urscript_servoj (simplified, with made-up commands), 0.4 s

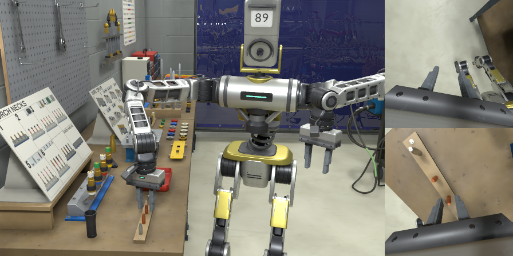R joints 96 43 -116 80 -81 70 37, 513 -277 41, 0 0 -100, -5 -100 0, 29. L joints 127 54 -121 119 -72 80 30, 375 223 183, 0 0 -100, -46 -89 0, 47. Torso joints 377. Base. Camera 1493 156 618, -92 -27 -29, -28 96 1
right: servoj([1.6773, 0.7564, -2.0174, 1.3971, -1.4212, 1.2215, 0.6435])
right: rq_move(189)
left: servoj([2.2117, 0.9484, -2.1145, 2.0818, -1.2555, 1.3990, 0.5248])
left: rq_move(145)
set_torso([0.377])
set_base([0.000, 0.000, 0.0000])

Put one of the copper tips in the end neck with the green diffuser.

right: servoj([1.6554, 0.7518, -2.0208, 1.3884, -1.4310, 1.1999, 0.6430])
set_base([0.000, 0.000, 0.0001])
